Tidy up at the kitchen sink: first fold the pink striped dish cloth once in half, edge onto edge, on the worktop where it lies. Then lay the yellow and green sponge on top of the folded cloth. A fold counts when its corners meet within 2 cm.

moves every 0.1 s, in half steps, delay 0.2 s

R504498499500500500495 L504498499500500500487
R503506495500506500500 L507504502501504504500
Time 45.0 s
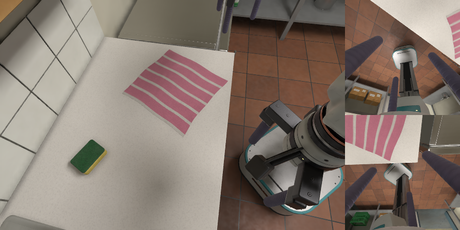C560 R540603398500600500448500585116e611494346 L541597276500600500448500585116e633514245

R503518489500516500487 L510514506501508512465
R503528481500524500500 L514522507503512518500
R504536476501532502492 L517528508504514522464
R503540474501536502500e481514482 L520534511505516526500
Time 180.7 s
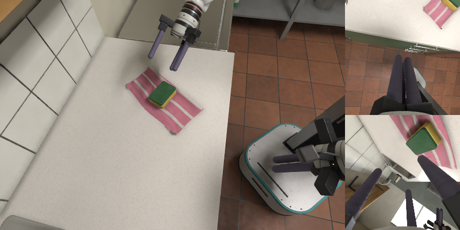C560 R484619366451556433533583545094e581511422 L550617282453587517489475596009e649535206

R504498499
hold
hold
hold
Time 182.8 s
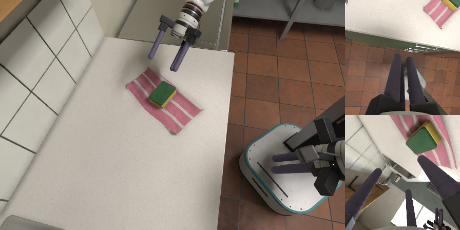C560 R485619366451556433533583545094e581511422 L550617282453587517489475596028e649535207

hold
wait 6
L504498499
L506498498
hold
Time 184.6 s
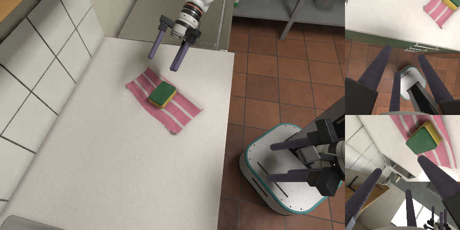C560 R485619366451556433533583545094e581511422 L551617282453587517489475596070e650535206

hold
hold
hold
hold
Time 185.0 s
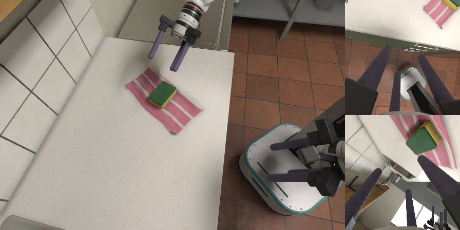C560 R485619366451556433533583545094e581511422 L551617282453587517489475596070e650535206

done
